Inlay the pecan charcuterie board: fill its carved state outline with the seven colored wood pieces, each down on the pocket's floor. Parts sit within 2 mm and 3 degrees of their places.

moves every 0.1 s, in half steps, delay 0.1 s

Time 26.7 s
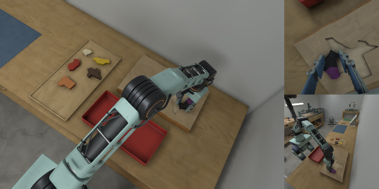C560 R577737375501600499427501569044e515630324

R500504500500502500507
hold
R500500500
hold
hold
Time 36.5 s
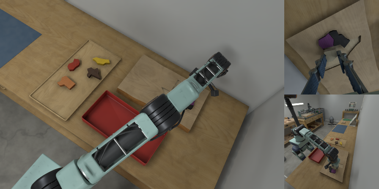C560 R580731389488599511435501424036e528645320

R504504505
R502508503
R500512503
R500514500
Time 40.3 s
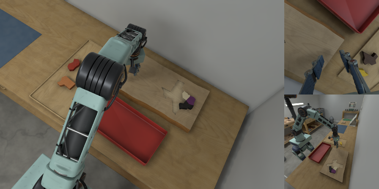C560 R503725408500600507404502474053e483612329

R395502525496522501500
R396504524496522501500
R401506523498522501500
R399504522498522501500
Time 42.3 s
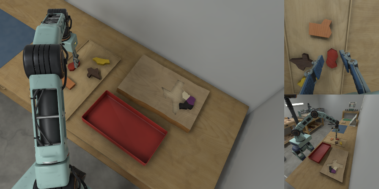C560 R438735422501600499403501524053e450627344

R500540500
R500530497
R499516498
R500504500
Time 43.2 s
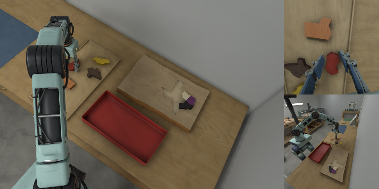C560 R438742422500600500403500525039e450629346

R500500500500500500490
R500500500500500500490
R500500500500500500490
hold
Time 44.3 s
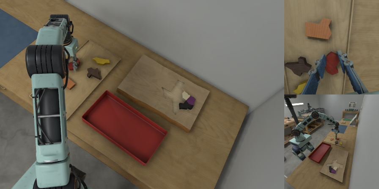C560 R438738422500600500403500525037e450627344

R500472500
hold
hold
R500500500
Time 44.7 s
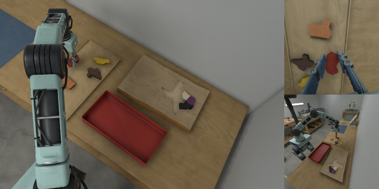C560 R438733422500600500403500525037e450626343

hold
R500498500
hold
hold
R522486496500512500500
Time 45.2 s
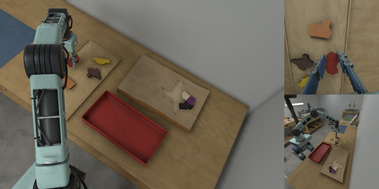C560 R438733422500600500403500525037e450625343

R547472490500524500500
R573470484500536500500
R590476481500544500500
R602482480497548500500
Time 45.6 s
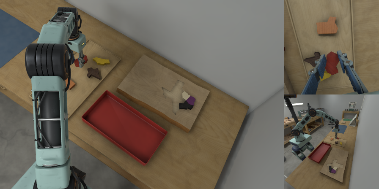C560 R453728419500600500413500549037e455619339

R606484479497550500500
R608488478500548500500
R608490478502548499500
R609492477499548498500
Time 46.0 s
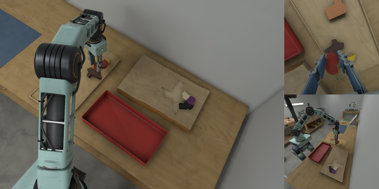C560 R476725414500600500437500577037e463616336

R608492478499548498500
R605494477500548500500
R605496477499548498500
R608498478499548498500
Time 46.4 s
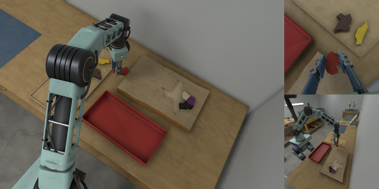C560 R500723408500600499470501595037e471615335

R606498479502548499500
R608500478502550499500
R609502477502548499500
R606504479500548500500
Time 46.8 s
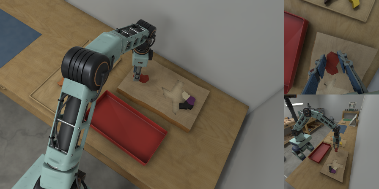C560 R524723404500600500507500600037e480618336

R607506476500548500500
R605510477500548497500
R606510479500548497500
R605512480502548499500
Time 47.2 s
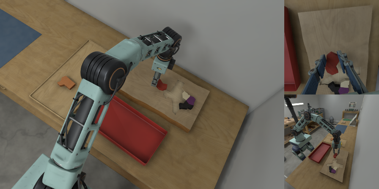C560 R547725398500600499543501590037e491626338

R599516479500548500500
R583520481500544500500
R564520485500536497500
R541520492500526497500
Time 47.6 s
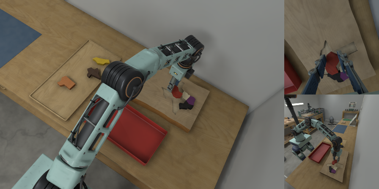C560 R566729394499600499570501571037e502636339

R526518495502520499500
R513510498
hold
hold
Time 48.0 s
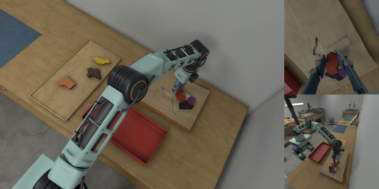C560 R570731393499600500576500565037e504639339

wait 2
R500500500
R500502500
R500506500498502501500
R500508500
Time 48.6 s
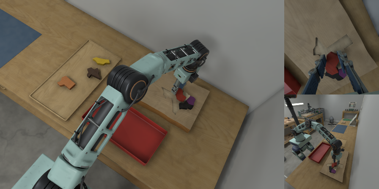C560 R569732394499600500576500565037e504639339

R502512499
R502514499
R499514498
R500512500
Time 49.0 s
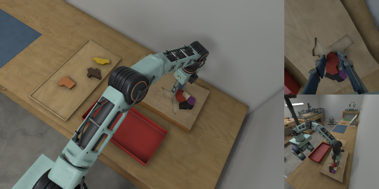C560 R570735393499600499577501564037e505641339

R500510500
R502508499
R505506496
R506504498
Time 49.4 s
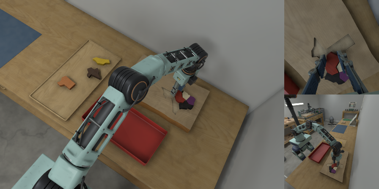C560 R570737393499600499577501564037e505642339

R503506498
R500506500
hold
R500502500
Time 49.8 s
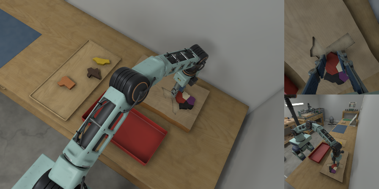C560 R571737393499600500577501564037e506642340

hold
hold
R500502500500500500514
R500502500500500500507
hold
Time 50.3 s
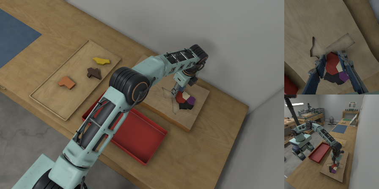C560 R571738393499600500577501564044e506642340

hold
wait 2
R498478501
R491458502500500500509
R461456501499498498500
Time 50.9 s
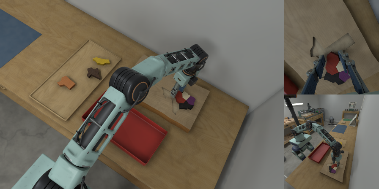C560 R570735393499600500577501564044e505640339

R428466503499496498500
R402474505499494498500e422438502
R394480504497494500500
R389484504496494498500
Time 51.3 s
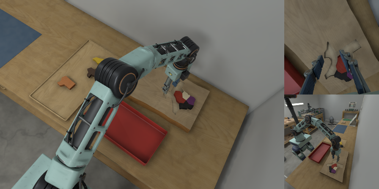C560 R553728394501600499574500567053e489626339

R388488506496494498500
R388490506497494500500
R388492506497496500500
R389494504497496500500
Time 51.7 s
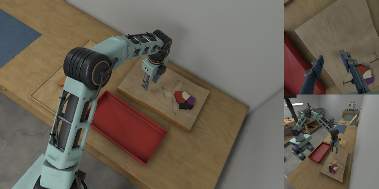C560 R529725395502600498572500570053e473617336

R386496504497494500500
R391498503497494500500
R389500504497494500500
R388502506497494500500
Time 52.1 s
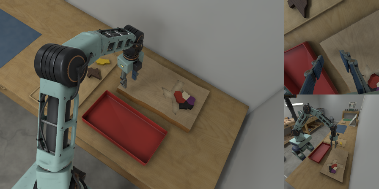C560 R504724396504600496569500573053e460612332

R388504506497494500500
R390504506497496500500
R393504506497496500500
R388508506497494500500
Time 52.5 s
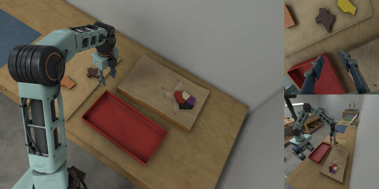C560 R479725397505600495566501575053e448610329

R388512506499494498500
R386514504499494498500
R394516504497496500500
R408520503497496500500
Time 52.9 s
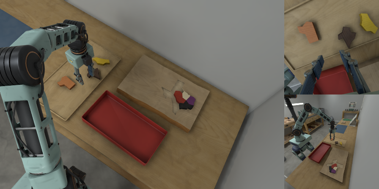C560 R455728398507600494562501578053e437613329

R426524504499496498500
R450524502500496500500
R470520502
R486512501
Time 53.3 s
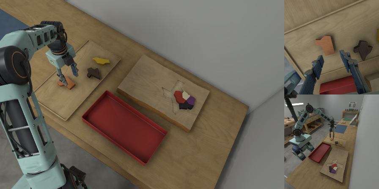C560 R440733399508599493560501580053e431616330

hold
hold
hold
R499520498
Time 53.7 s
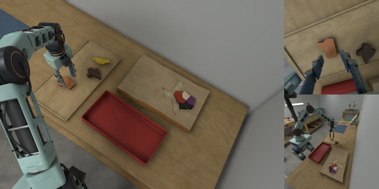C560 R439733399508599493560501580053e431616330

R498540497
R499540498
R500528500
R500514500500498500500
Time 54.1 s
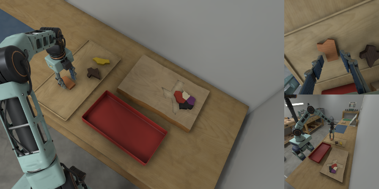C560 R439741399508599493560501580053e430620333

hold
hold
R500500500500500500460
R500500500500500500460
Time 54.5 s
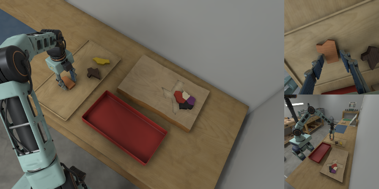C560 R439742399508599493560501580053e430620333

R500500500500500500460
R500500500500500500461
hold
hold
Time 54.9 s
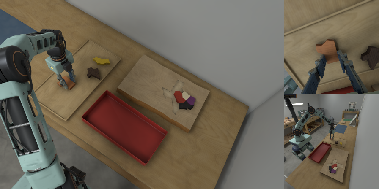C560 R439742399508599493560501580037e430620333

hold
hold
R500488500
R500474500
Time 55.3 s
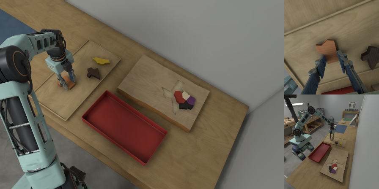C560 R439741399508599493560501580037e430619333

R500460500
R498454501
R500470500
hold
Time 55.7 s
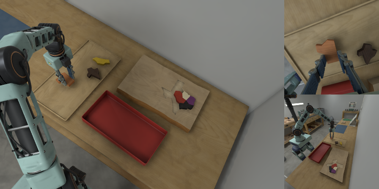C560 R439733399508599493559501580037e431616329

hold
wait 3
R500502500
hold
hold
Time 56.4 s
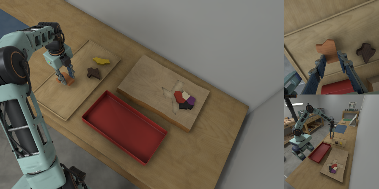C560 R439733399508599493560501580037e431616330

hold
R523486501500492500500
R548474504500482500500
R576472506501472502500
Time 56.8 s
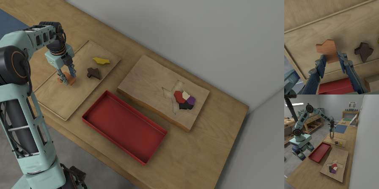C560 R444730399508599493554501584037e434614329

R596474509500466500500
R605480507500464500500
R610484508499462498500
R610488508499462498500
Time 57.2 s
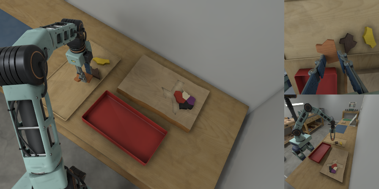C560 R467726401510599496529501596037e446611329

R610490508500462500500
R609492507502462499500
R612494507502462499500
R609496507500462500500
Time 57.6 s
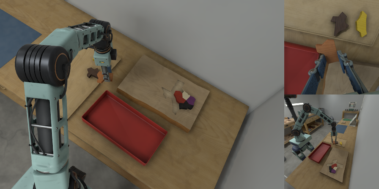C560 R491724402511599499500501600037e459611331

R609498507500464500500
R609498507502464499500
R608498505502462499500
R608498505500462500500
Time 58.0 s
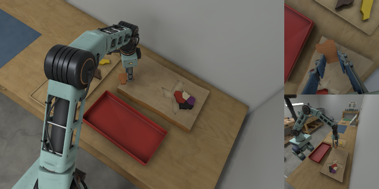C560 R516723404510599502471501596037e473613332

R612500507500462500500
R612502507502462499500
R613504509502462499500
R612508507502462499500
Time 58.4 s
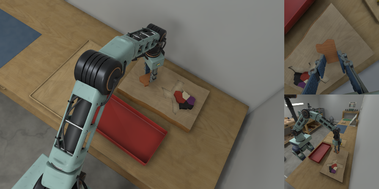C560 R541724406509599504445502583037e489621334

R610512508502462499500
R608512508502462499500
R605514507502464499500
R586518506502468499500
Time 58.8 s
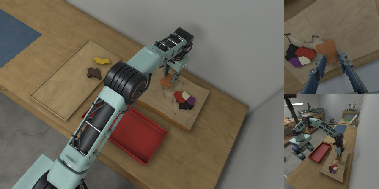C560 R564726407507599507423501564037e506635335

R568522505502470499500
R544520505502478499500
R527518503502486499500
R513510501500492497500
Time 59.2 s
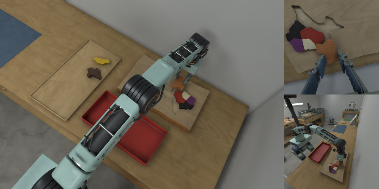C560 R576731408506599509413501550037e515648336

hold
R498498501500500500500
hold
hold
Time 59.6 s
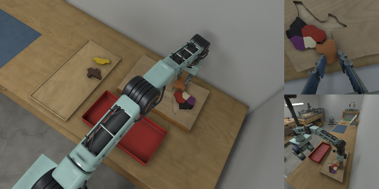C560 R576731408506599509413501549037e515648336

R500504500
R499508498498500501500
R499512498
R500512497
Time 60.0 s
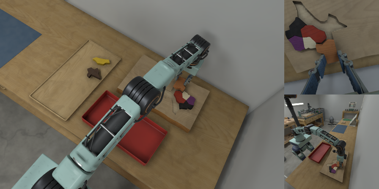C560 R576733408506599508413501549037e515649336

R499512496
R499510496
R500506497
hold
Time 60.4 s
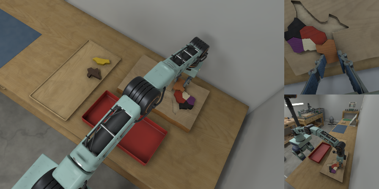C560 R576735407506599508413501549037e515649336

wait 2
R500502500
R498506501502500499500
R498506501
R500504500
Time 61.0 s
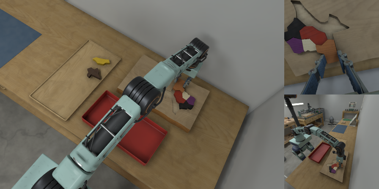C560 R576736407506599509413501549037e515648335

R500506500
R500508500
hold
hold
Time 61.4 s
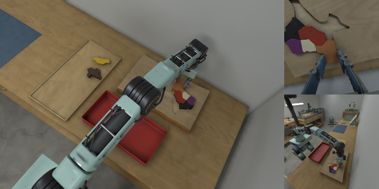C560 R576737407506599509413501549037e515649336

R500502500500500500514
R500502500500500500507
hold
hold
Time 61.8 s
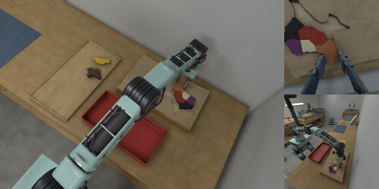C560 R576737407506599509413501549044e515649336

hold
hold
R500478500
R491458502500496500520
R462454506498480501500
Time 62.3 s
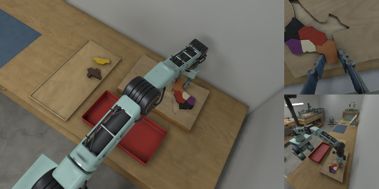C560 R576734407506599509413501549044e514646335

R427464509497462500500
R404474511497454500500
R391478510496452501500
R389484512496454501500
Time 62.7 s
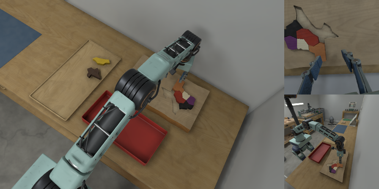C560 R559727409504600509402502522064e506632334

R389488512496454501500
R391492510496454501500
R391496510496454501500
R388498513496454501500
